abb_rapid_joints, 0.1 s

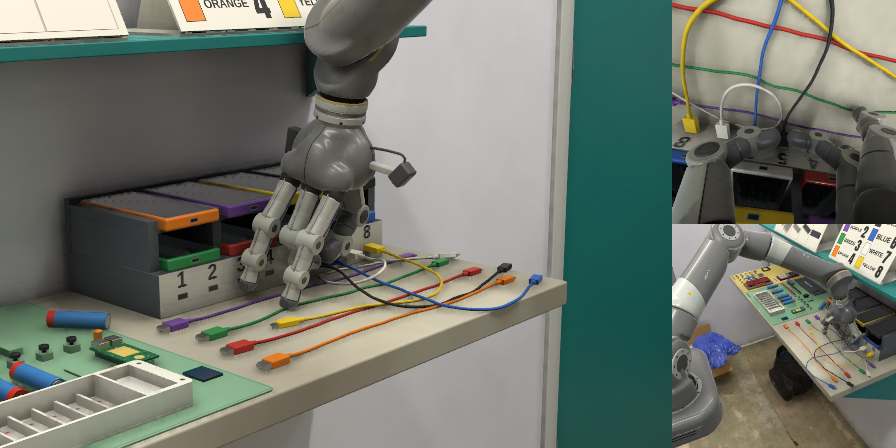R joints -52 62 -52 85 -107 -58 77, 707 208 29, 20 1 -98, -21 98 -3, 8, tips 0 -17 159, 30 97 175, 0 14 161, -30 94 176. Torso joints 780. Camera -204 1061 352, 70 -68 -22, -70 -72 -1
MoveAbsJ [-51.7,62.2,-52.3,85.0,-106.7,-57.6,77.2], vmax, fine, tool0;
g_MoveTo 7.7;
Set_thumb [0.0,-16.8,158.9];
Set_index [30.3,97.4,175.2];
Set_middle [0.0,14.2,161.0];
Set_ring [-30.3,94.3,176.0];
Set_torso [780.0];

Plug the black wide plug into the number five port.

MoveAbsJ [-52.4,62.8,-52.8,84.9,-106.9,-56.7,78.5], vmax, fine, tool0;
g_MoveTo 0.0;
Set_thumb [0.0,-2.1,149.7];
Set_index [30.3,95.9,175.4];
Set_middle [0.0,-6.9,147.9];
Set_ring [-30.3,95.8,175.4];
